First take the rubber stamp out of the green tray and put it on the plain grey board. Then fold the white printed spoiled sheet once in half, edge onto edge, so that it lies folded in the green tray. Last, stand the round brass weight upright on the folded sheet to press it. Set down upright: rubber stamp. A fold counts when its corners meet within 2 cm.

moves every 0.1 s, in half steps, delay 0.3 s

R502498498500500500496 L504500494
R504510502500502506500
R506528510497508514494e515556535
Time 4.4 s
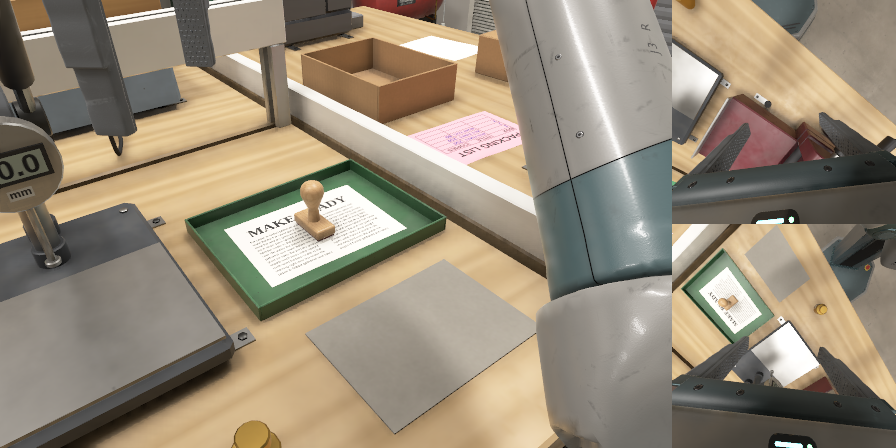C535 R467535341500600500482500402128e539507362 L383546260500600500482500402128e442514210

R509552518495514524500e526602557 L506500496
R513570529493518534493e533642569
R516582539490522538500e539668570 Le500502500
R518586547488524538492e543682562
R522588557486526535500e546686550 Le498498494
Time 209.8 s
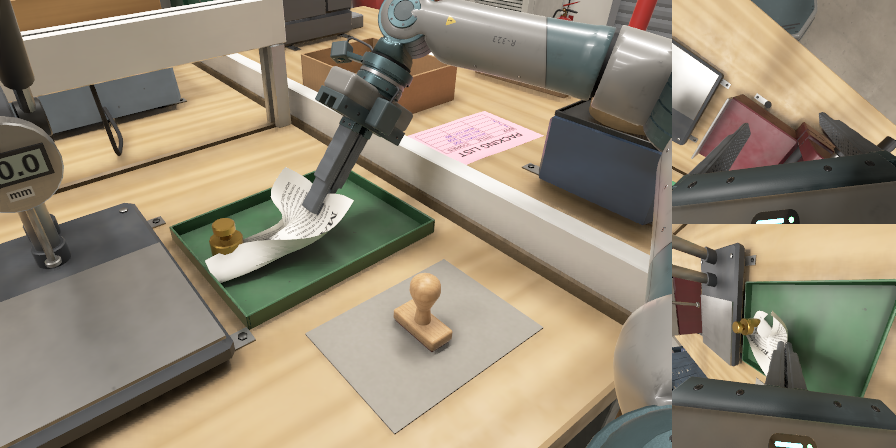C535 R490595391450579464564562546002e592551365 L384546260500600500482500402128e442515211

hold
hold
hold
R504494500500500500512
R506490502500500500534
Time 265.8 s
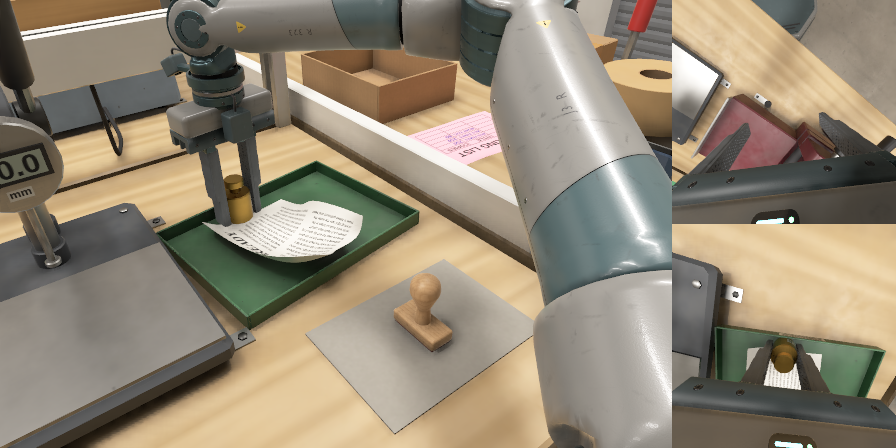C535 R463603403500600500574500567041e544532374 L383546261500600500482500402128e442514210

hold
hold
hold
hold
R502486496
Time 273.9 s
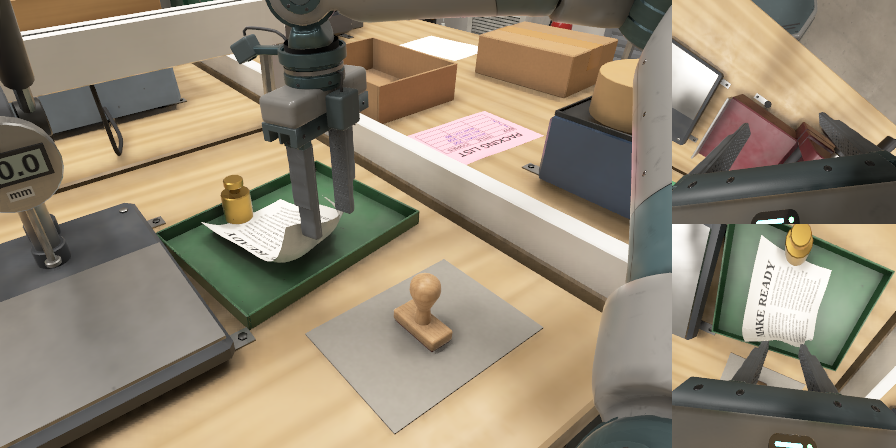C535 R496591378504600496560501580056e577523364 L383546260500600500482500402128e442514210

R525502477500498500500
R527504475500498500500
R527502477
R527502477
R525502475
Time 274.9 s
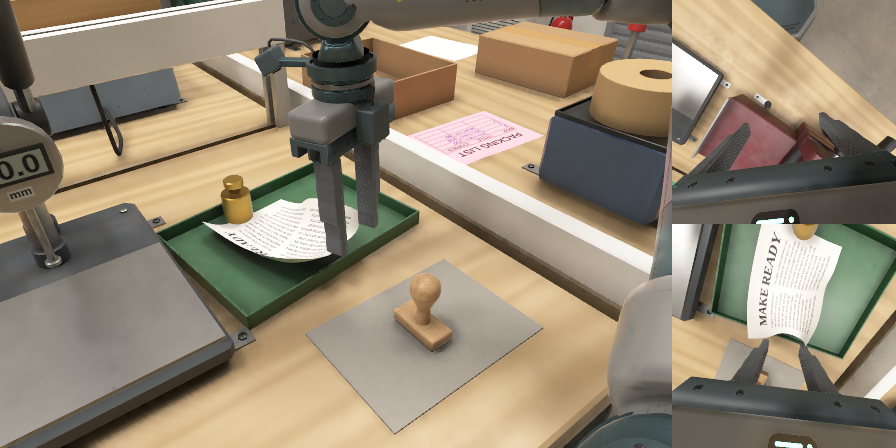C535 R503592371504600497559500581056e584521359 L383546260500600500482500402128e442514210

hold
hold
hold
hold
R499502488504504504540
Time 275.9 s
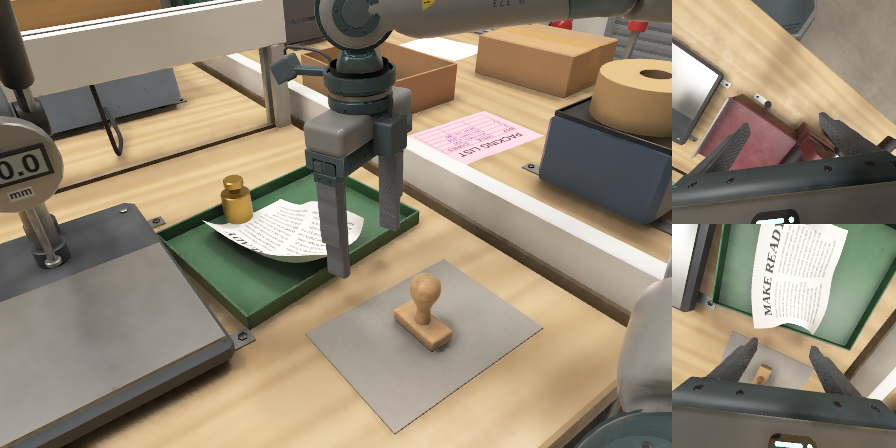C535 R506594366502600498561500579101e589519356 L383546260500600500482500402128e442514210

R467512519
R467510521e467524529
R467506523 Le500502500
R467504525
R467502527
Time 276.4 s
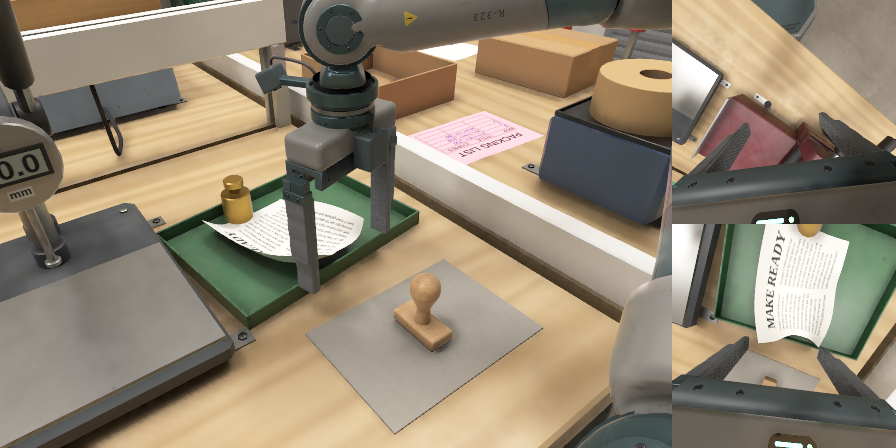C535 R500596368500600500563500578128e585521359 L383546260500600500482500402128e442514210

R467500525
R467502525
R469504525
R469506527
R469506525
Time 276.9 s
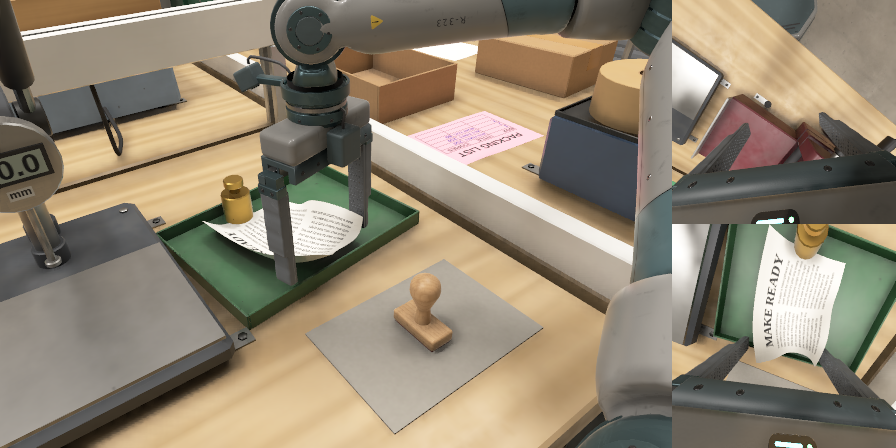C535 R493598374500600500563500578128e577525364 L383546260500600500482500402128e442514210

R469508525
R469508525
R469508523
R471508521
R481506513
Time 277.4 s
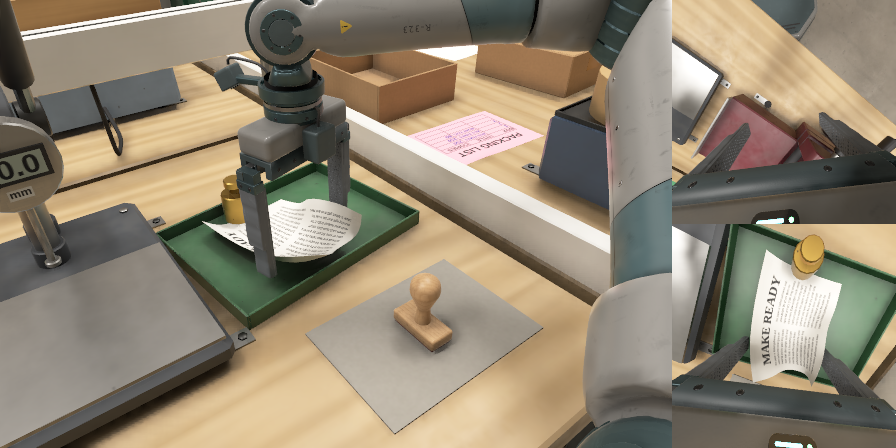C535 R487599379500600500563500578128e572528367 L383546260500600500482500402128e442514210

R490502508
hold
hold
hold
hold
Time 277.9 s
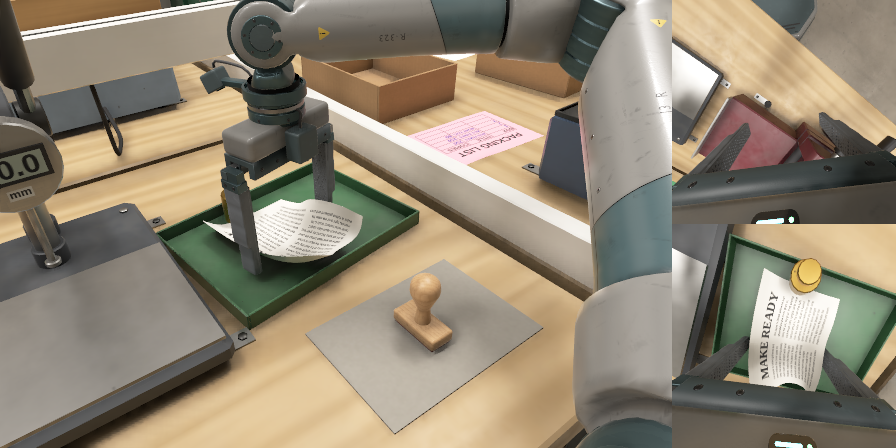C535 R483601382500600500563500578128e567532370 L383546261500600500482500402128e442514210

R502496500500500500495
R502492500500500500490
R502490500
R502490500500500500494
R502490500
R502490500500500500494
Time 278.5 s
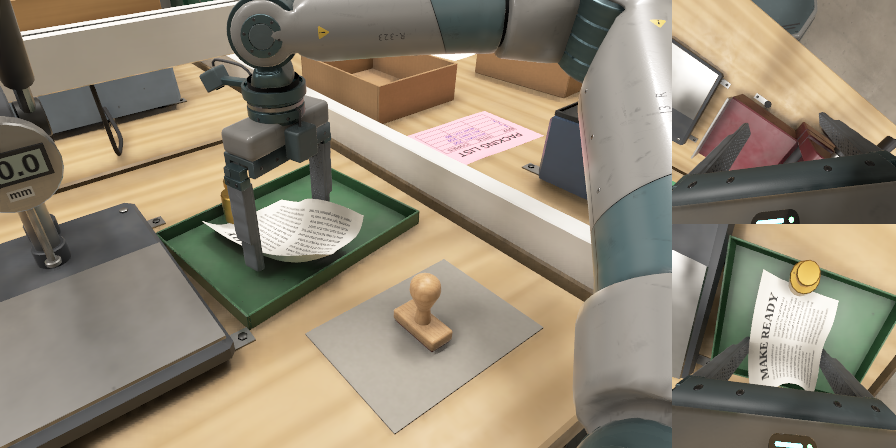C535 R483600382500600500563500578118e567532370 L383546260500600500482500402128e442514210

R502490500
R502492500500500500492
R502492500
R502490500500500500490
R502490500
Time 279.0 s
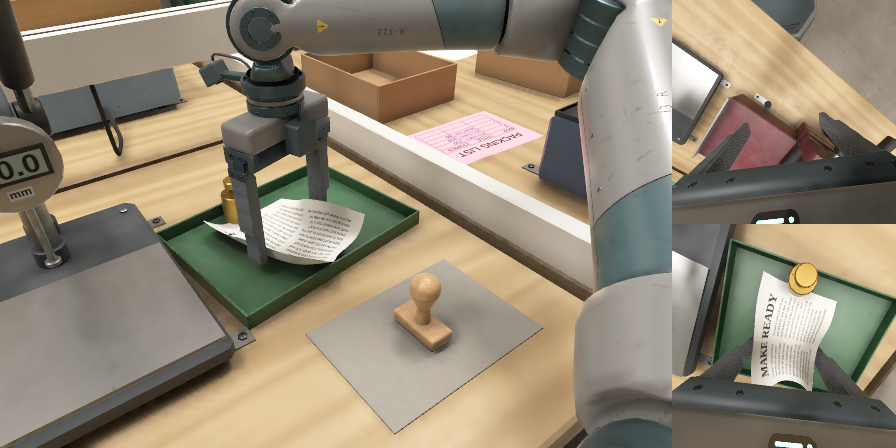C535 R483599383500600500563500578098e567531370 L383546260500600500482500402128e442514210

R504490500
hold
hold
R502496498
hold
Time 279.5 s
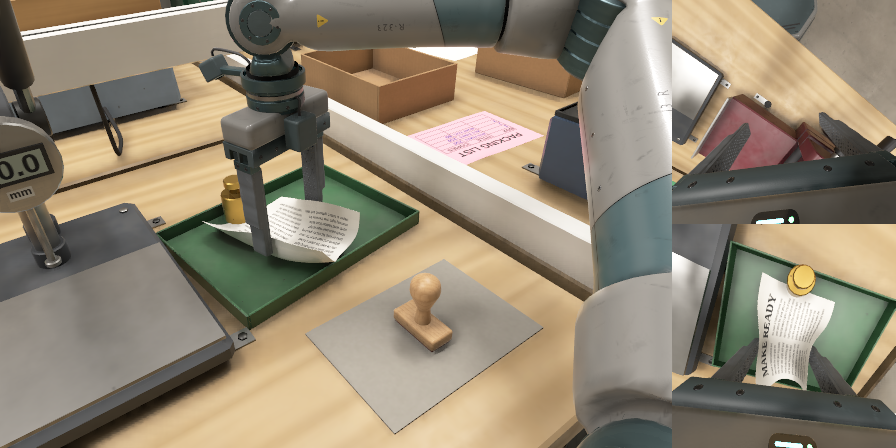C535 R483598383500600499563500578088e567531370 L383546260500600500482500402128e442514210

hold
R502502498
R502508498
R502512498
R502514498
R502514498
R502514498
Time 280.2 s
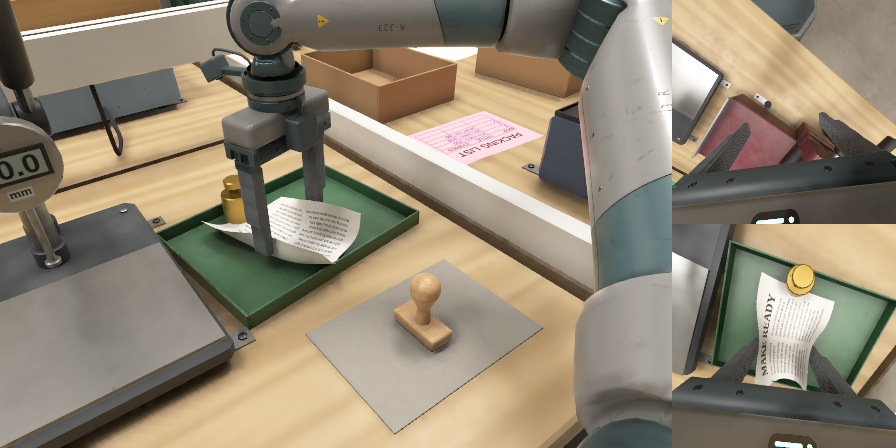C535 R483598384500600499563500578088e567531370 L383546260500600500482500402128e442514210

R502514498
R502514498
hold
hold
hold
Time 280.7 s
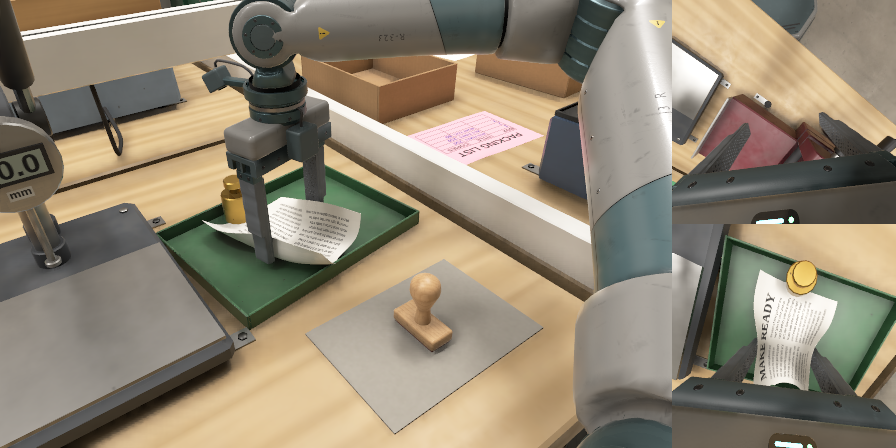C535 R483601384500600499563500578088e567532371 L383546260500600500482500402128e442514210

hold
R502496498500500502494
R502494498500500502490
R502492498500500500494
R502492498502500500492
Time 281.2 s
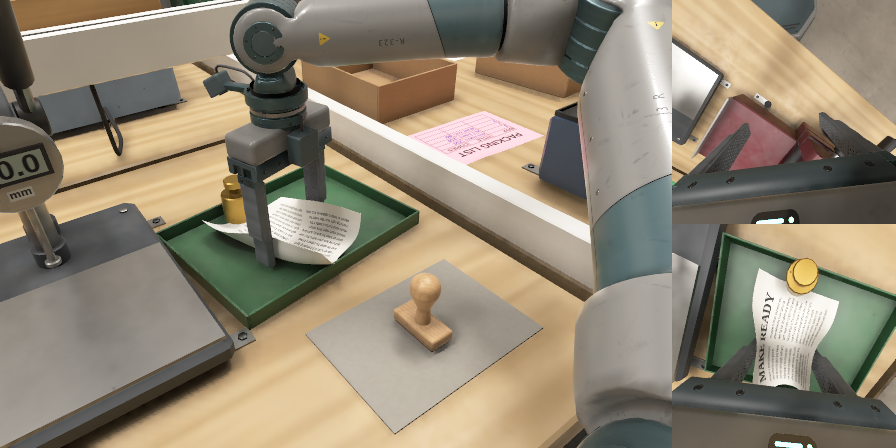C535 R483603384500600499563500578087e567532371 L383546260500600500482500402128e442514210

R502492500
R504494500500500500495
R504492500500500500500
R504494500500500500494
R502492498
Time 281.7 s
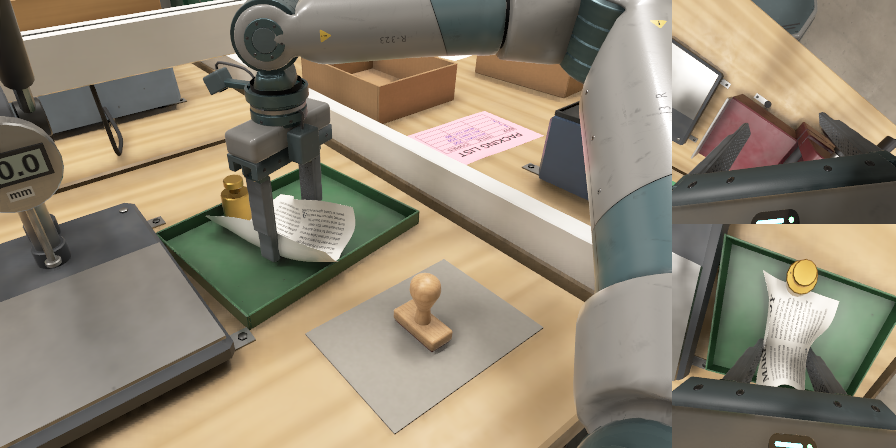C535 R483602384500600500563500578067e567532370 L383546260500600500482500402128e442514210

R502494498
hold
R504496498500500500497
R504496498500500500496
hold
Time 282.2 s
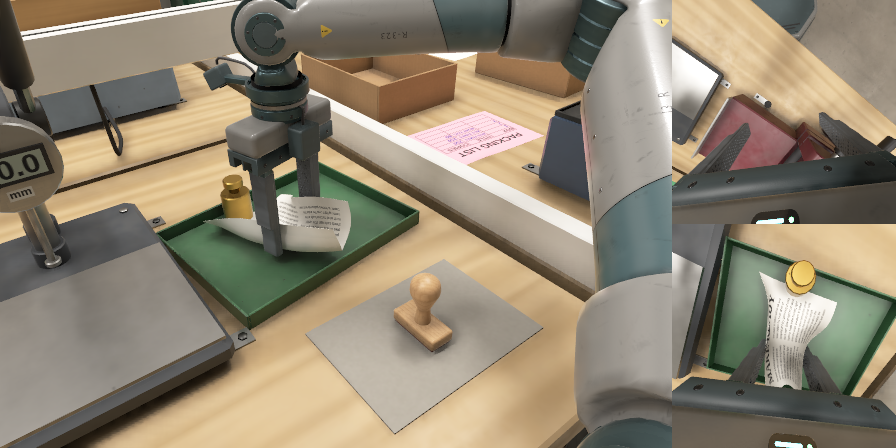C535 R483601384500600500563501578061e568532370 L383546261500600500482500402128e442514210

R502500498500500500503
hold
R502498498
hold
hold
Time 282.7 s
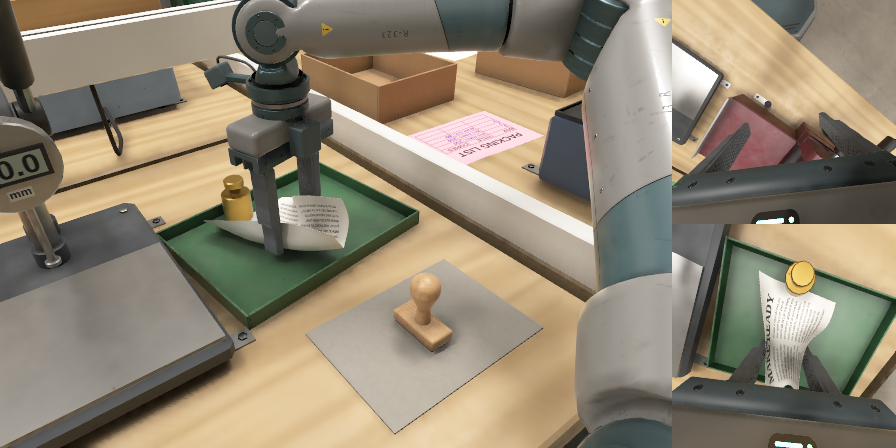C535 R484600384500600499563501578060e568531370 L383546260500600500482500402128e442514210

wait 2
R502496498500500500494
R502496496502500500490
hold
R504500496502500500494
hold
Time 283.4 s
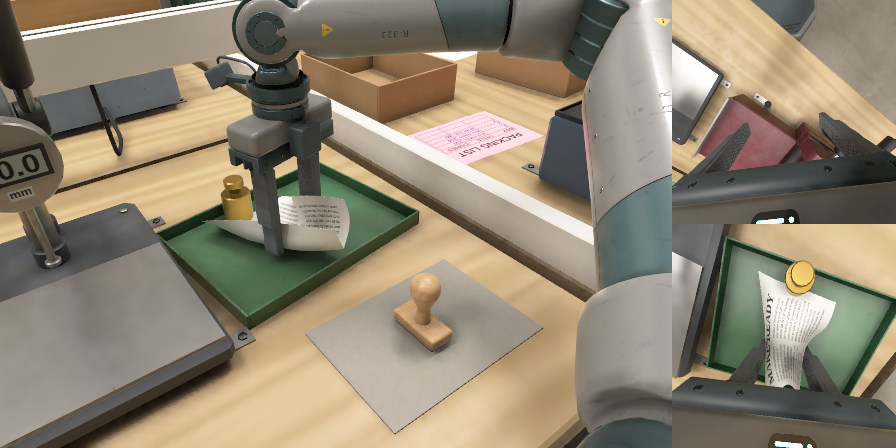C535 R484600384500600499563501578056e568531370 L383546260500600500482500402128e442514210

R504498496500500500495
R504496496
R504494496500500500496
hold
R504494496
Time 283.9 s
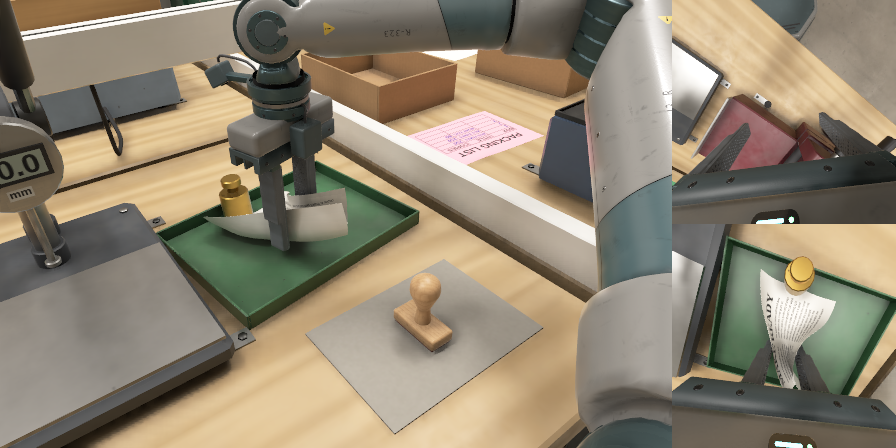C535 R484600384500600500563500578040e569531370 L383546261500600500482500402128e442514210

hold
hold
hold
hold
hold
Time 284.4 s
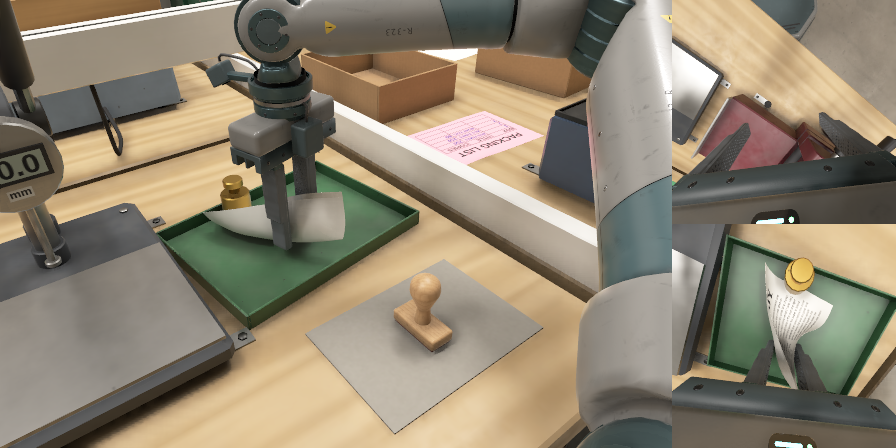C535 R484600383500600500563500578036e569531370 L383546260500600500482500402128e442514210

R502498498500500500525
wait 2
R502498498500500500497
R502498498500500500490
hold
R502498498500500500510
hold
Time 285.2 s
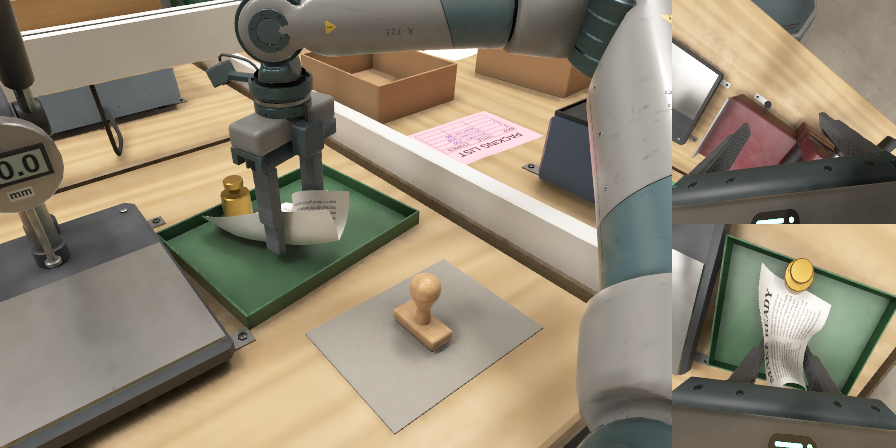C535 R484600383500600500563500578051e569531370 L383546260500600500482500402128e442514210

R500498498500500500497
R500496498500500500490
hold
R502496498502500500510
hold
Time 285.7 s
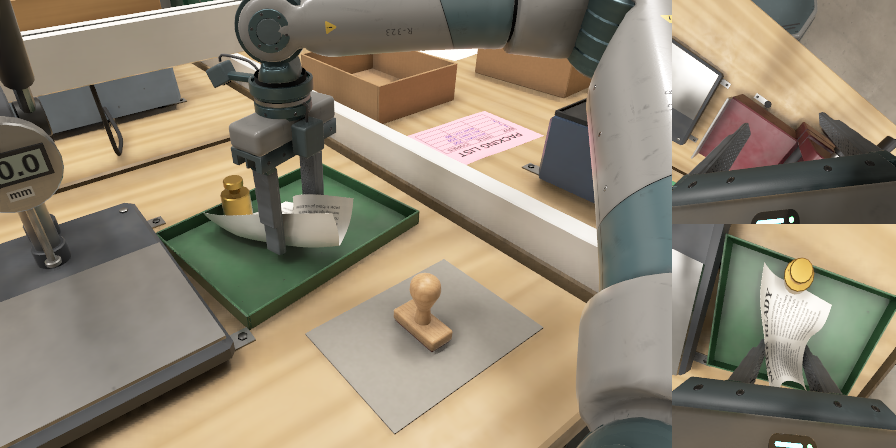C535 R484600384500600500563500578059e569531370 L383546260500600500482500402128e442514210

hold
R502498498500500500510
hold
R502500498500500500507
R500500496
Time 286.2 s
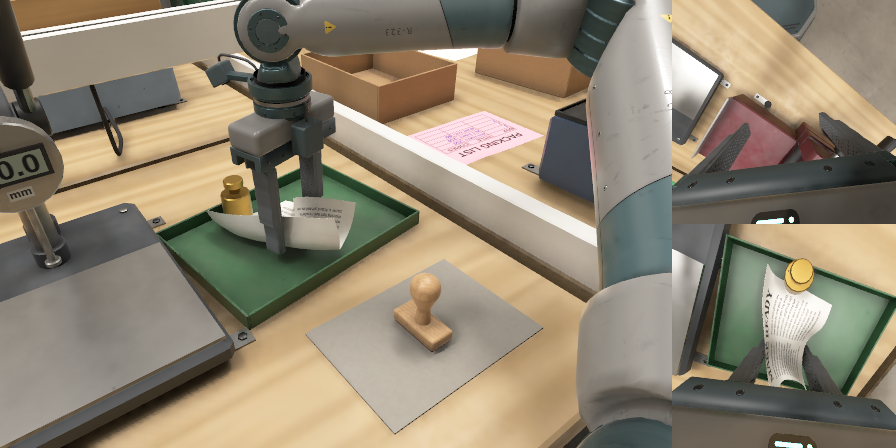C535 R484600384500600500563500578061e569530370 L383546260500600500482500402128e442514210

R500498496500500500507
R500498496
R500498496500500500508
hold
R502498496500500500507
